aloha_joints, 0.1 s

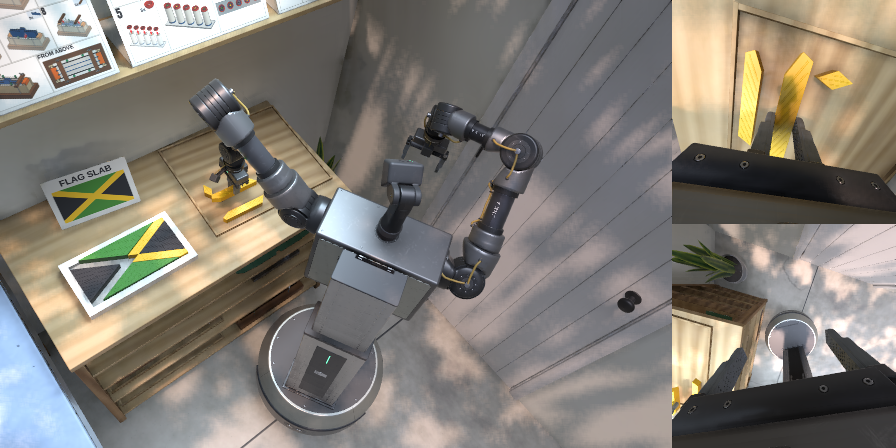R joints 139 3 -113 99 -62 45 -172, 457 -27 274, 0 0 -100, 0 -100 0, 110. L joints 2 138 -55 142 -24 3 85, 187 528 88, 0 0 -100, 52 85 0, 25. Torso joints 680. Base. Camera -751 62 1574, 54 5 -84, 35 -92 17
[0.033, 2.415, -0.951, 2.470, -0.425, 0.055, 1.491, 0.23, 2.423, 0.045, -1.973, 1.720, -1.074, 0.790, -3.010, 1.00, 0.680, 0.000, 0.000, 0.000]

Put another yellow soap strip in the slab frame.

[0.160, 2.409, -1.051, 2.400, -0.490, 0.129, 1.416, 0.19, 2.423, 0.044, -1.973, 1.719, -1.074, 0.790, -3.011, 1.00, 0.680, 0.000, 0.000, 0.000]
